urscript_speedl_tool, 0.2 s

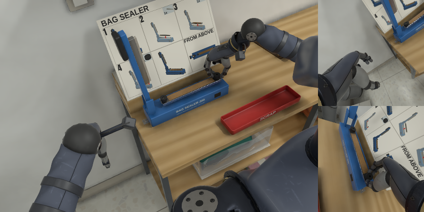R 131 721 778, 1 100 0, -93 1 36, 20, tips 15 30 123, 23 66 125, 6 64 124, -10 41 57, -22 41 51. L -236 626 408, 0 100 0, 41 0 -91, 70, tips 15 -4 125, 24 -89 126, 6 -89 125, -10 -40 66, -22 -39 60. Base. Camera 810, -9 74 66, 99 12 0

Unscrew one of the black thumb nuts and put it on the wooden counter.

speedl(in_tool([-0.003, -0.001, 0.002, 0.00, -0.01, -2.06]), a=5) # right
rq_move(243) # right
set_thumb([0.000, 0.000, 0.000]) # right
set_index([0.000, 0.000, 0.000]) # right
set_middle([0.000, 0.000, 0.000]) # right
set_ring([0.000, 0.000, 0.000]) # right
set_little([0.000, 0.000, 0.000]) # right
speedl(in_tool([0.000, 0.000, 0.000, 0.00, 0.00, 0.00]), a=5) # left
rq_move(68) # left
set_thumb([0.000, 0.000, 0.000]) # left
set_index([0.000, 0.000, 0.000]) # left
set_middle([0.000, 0.000, 0.000]) # left
set_ring([0.000, 0.000, 0.000]) # left
set_little([0.000, 0.000, 0.000]) # left
set_base([0.000, 0.000, 0.00])
